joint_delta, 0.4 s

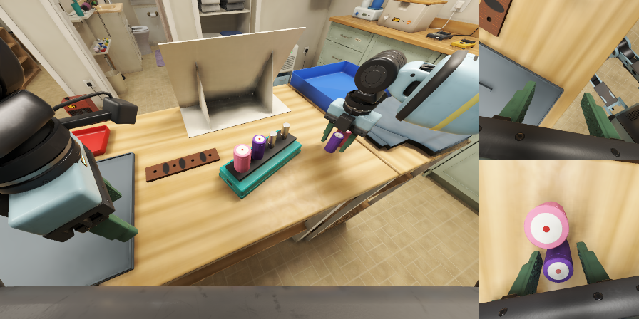R joints 124 48 -89 90 91 -92 -89, 570 -293 32, 0 0 -100, -75 -66 0, 50. L joints 152 51 -89 141 -60 91 41, 306 184 145, 0 0 -100, -75 -66 0, 66. Torso joints 328. Base. Head 0 51. Camera 215 0 383, 63 0 -77, 0 -100 0

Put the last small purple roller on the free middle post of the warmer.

R497500500501497503501477
